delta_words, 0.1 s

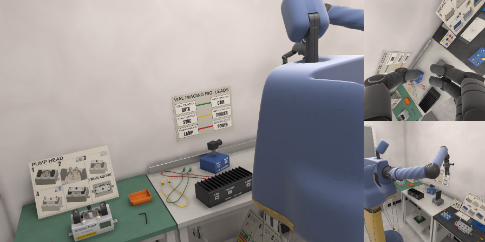R 596 299 1777, -35 84 42, 72 53 -46, 21, tips 0 -22 158, 15 21 160, -15 21 160. Base. Camera 860, -3 29 96, 99 11 0

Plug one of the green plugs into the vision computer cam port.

R left 8 down 54 away 15 tipnear 9 cw 10 tipleft 8 open 1t500500500i500500500m500500500 B500500500
